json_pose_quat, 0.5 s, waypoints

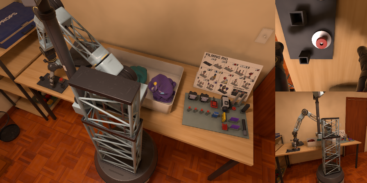R 201 654 75, -3 1 -100, 99 -10 -3, 152, tips 0 -93 176, 30 122 159, 0 91 178, -30 122 160. Base. Camera -507 -310 1181, 57 22 -79, 36 -93 0
{"arm": {"position": [0.201, 0.654, 0.075], "rotation": [0.016, -0.742, -0.670, 0.007], "gripper": 0.152, "thumb": [0.000, -0.093, 0.176], "index": [0.030, 0.122, 0.159], "middle": [0.000, 0.091, 0.178], "ring": [-0.030, 0.122, 0.160]}, "base": [0.000, 0.000, 0.000]}

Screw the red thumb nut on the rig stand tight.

{"arm": {"position": [0.204, 0.654, 0.046], "rotation": [0.016, -0.744, -0.668, 0.007], "thumb": [0.000, -0.092, 0.176], "index": [0.030, 0.126, 0.155], "middle": [0.000, 0.090, 0.179], "ring": [-0.030, 0.126, 0.156]}}
